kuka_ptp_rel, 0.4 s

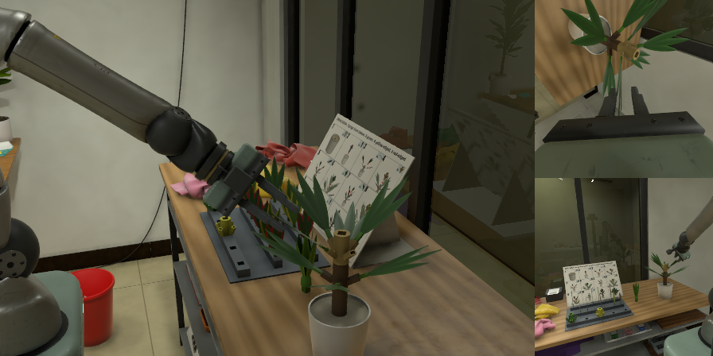R joints -21 -10 -31 135 -85 16 154, 483 -144 317, 72 -34 -61, 68 17 71, 26. Torso joints 505. Base. Camera 230 -918 703, 26 89 -37, 96 -29 -2

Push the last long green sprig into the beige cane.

PTP_REL {A1 -5.65, A2 -10.06, A3 2.92, A4 2.29, A5 10.63, A6 10.80, A7 -11.72}
